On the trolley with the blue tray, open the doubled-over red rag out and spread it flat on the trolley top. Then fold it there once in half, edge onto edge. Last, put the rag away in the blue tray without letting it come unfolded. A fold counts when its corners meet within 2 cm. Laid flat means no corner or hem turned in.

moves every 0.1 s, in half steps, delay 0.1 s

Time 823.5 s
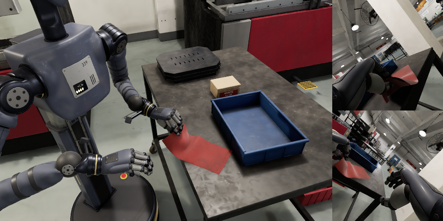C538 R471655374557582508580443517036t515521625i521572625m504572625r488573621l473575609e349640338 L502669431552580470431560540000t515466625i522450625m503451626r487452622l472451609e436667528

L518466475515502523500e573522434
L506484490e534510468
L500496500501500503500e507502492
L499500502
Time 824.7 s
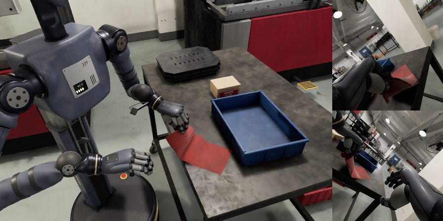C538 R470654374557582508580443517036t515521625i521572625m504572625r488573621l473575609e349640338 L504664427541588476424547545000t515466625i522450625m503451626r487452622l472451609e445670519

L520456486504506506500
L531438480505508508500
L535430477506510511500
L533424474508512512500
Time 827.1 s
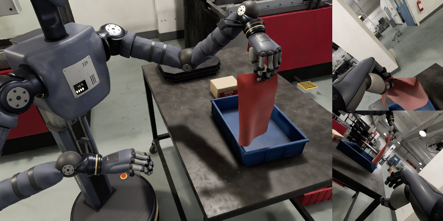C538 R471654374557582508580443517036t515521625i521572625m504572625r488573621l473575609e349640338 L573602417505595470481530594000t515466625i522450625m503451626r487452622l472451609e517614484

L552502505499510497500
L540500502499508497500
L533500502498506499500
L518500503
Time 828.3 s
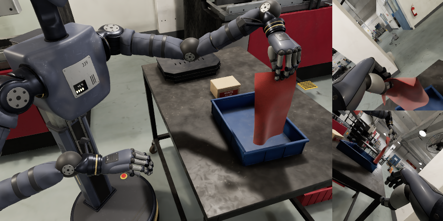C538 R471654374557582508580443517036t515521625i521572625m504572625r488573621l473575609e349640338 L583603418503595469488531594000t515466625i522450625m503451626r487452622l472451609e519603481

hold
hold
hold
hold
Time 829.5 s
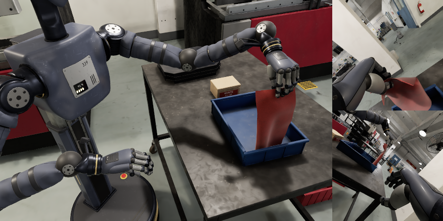C538 R470654374557582508580443517036t515521625i521572625m504572625r488573621l473575609e349640338 L585620414507593465482536592000t515466625i522450625m503451626r487452622l472451609e516617482

L502554505
L501548526
L495544541
L493540547502500501500
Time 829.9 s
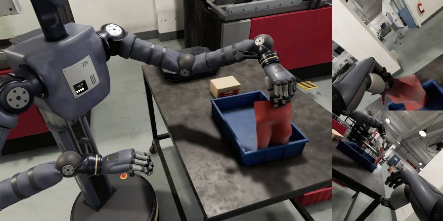C538 R471654374557582508580443517036t515521625i521572625m504572625r488573621l473575609e349640338 L585631418508593464482537591000t515466625i522450625m503451626r487452622l472451609e513624486

L493538547504500501500
L494536545504500501500
L494538545504500501500
L494540545
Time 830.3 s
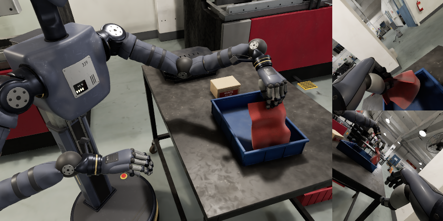C538 R470654374557582508580443517036t515521625i521572625m504572625r488573621l473575609e349640338 L584639428507594466482534592000t515466625i522450625m503451626r487452622l472451609e511630493

L494542545504500501500
L494542543
L495542541502502501500
L494542543
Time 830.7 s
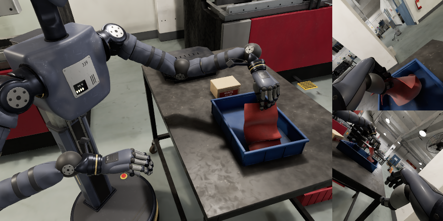C538 R470654374557582508580443517036t515521625i521572625m504572625r488573621l473575609e349640338 L583648437507594468482533593000t515466625i522450625m503451626r487452622l472451609e508635499

L492542542504500501500
L492542542
L494542543503500499500
L494542543503500499500
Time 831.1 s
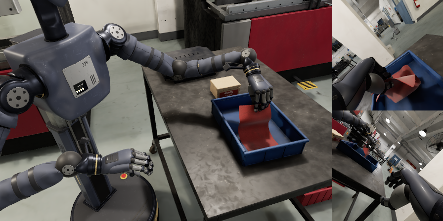C538 R470654374557582508580443517036t515521625i521572625m504572625r488573621l473575609e349640338 L581658447506595470482531593000t515466625i522450625m503451626r487452622l472451609e504639505

L492542542504500501500
L492542542504500501500
L492542542
L494542543502500501500
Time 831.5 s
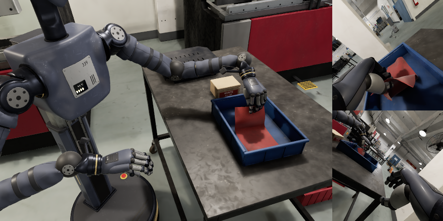C538 R470654374557582508580443517036t515521625i521572625m504572625r488573621l473575609e349640338 L580667456506596472482529594000t515466625i522450625m503451626r487452622l472451609e501642510

L494540543504500501500
L493538540504500500500
L493534534504500500500
L496526528506500502500
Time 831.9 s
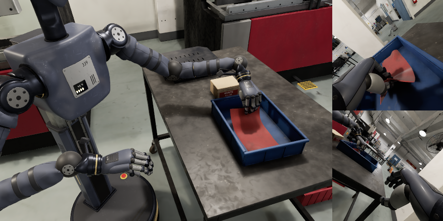C538 R470654374557582508580443517036t515521625i521572625m504572625r488573621l473575609e349640338 L579675465506596474482526595000t515466625i522450625m503451626r487452622l472451609e498644514

L498520523
L498522516504500500500
L498522510506500500500
L499522504506500500500
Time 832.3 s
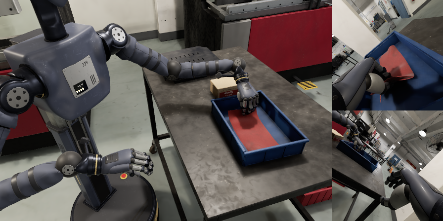C538 R470654374557582508580443517036t515521625i521572625m504572625r488573621l473575609e349640338 L578680469505597478481523596000t515466625i522450625m503451626r487452622l472451609e498644515

L500520500506500502500
L498514499
hold
hold
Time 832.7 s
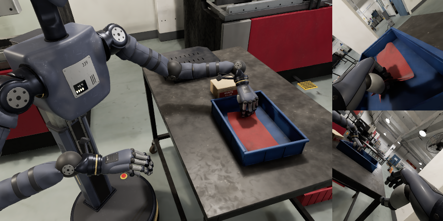C538 R470654374557582508580443517036t515521625i521572625m504572625r488573621l473575609e349640338 L578683469504598480481520596000t515466625i522450625m503451626r487452622l472451609e498644515

hold
L500500500
hold
Lt503471488i498514493m501507496r500499500l500499500
L499500502503500499500t501484494i499503498m501497499r499491501l498492501
L499500504t500505498i500482502m500483500r499478501l498480502
L500500506504502501500t500517500i501478501m501478501r499475500l500474500
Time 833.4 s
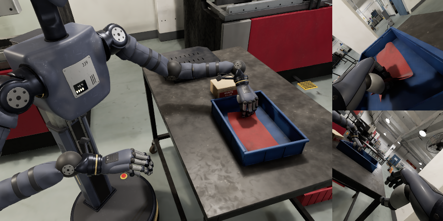C538 R470654374557582508580443517036t515521625i521572625m504572625r488573621l473575609e349640338 L578683469504598481481519596002t515463624i521446626m504446625r486443623l470443610e498644515

L500500506506502502500t500522500i500476499m501476500r501484499
L500500504506500500500t500515500i500487498m501486499r502491499
L499500504506500500500t500505500m500494499r501495499l501495499
L498500506i500499500
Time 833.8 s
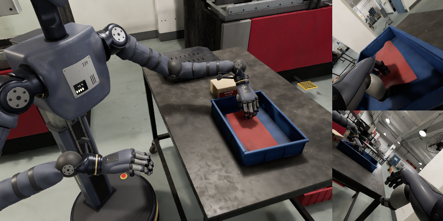C538 R471654374557582508580443517036t515521625i521572625m504572625r488573621l473575609e349640338 L578683470503599485482515597044t515483624i521424625m504423625r488425622l472423609e498643515

L498500506504500501500r500498500
L499500504506498502500
L499500504506500500500
L498500506506500500500
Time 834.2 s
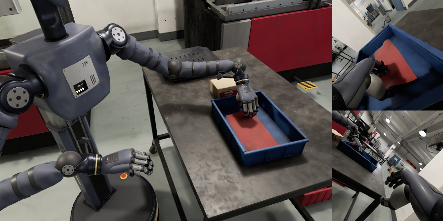C538 R471654374557582508580443517036t515521625i521572625m504572625r488573621l473575609e349640338 L577683472503599489481511598044t515483625i521424625m504423625r488423622l472421609e498643516

L498500506506500502500
L500500506506500502500
L500500504
hold
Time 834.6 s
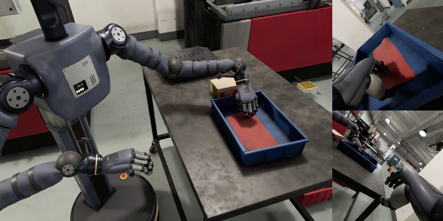C538 R471654374557582508580443517036t515521625i521572625m504572625r488573621l473575609e349640338 L577683473502600493481508598044t515483625i521424625m504423625r488423622l472421609e499642516

hold
L499478497504500501500t500494500i500505500m500505500r500505500l500506500
L500458494506498500500
L502450484506492500500i500505500m500505500r500505500l500506500
L500456472504484501500t500495500i500505500m500505500r500505500l500506500
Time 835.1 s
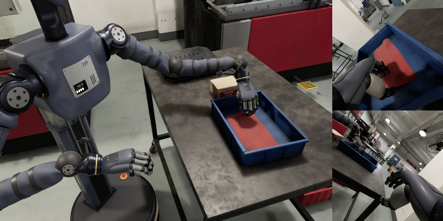C538 R471654374557582508580443517036t515521625i521572625m504572625r488573621l473575609e349640338 L577678472502600496480505598035t515478625i521428625m504428625r488427622l472426609e500641517

L504468463503472503500t500496500i500504500m500505500r500505500l500505500
L503482458501464503500t500496500i500505500m500505500r500505500l501505500
L504488456502462501500t500495500i500505500m500505500r500505500l501505500
L505488455502462501500t500495500i500505500m500505500r500505500l500505500
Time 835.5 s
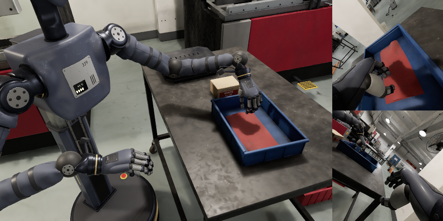C538 R471655374557582508580443517036t515521625i521572625m504572625r488573621l473575609e349640338 L578672464500600498459502591025t515474625i521433625m504434625r488433622l472433609e499643515

L503488452502460501500t500495500i500505500m500505500r500505500l500505500
L503488452502460501500t500495500i500505500m500505500r500505500l500504500
L503490452500462500500t500495500i500505500m500505500r500505500l500505500
L505492455500462500500t500495500i500505500m500505500r500505500
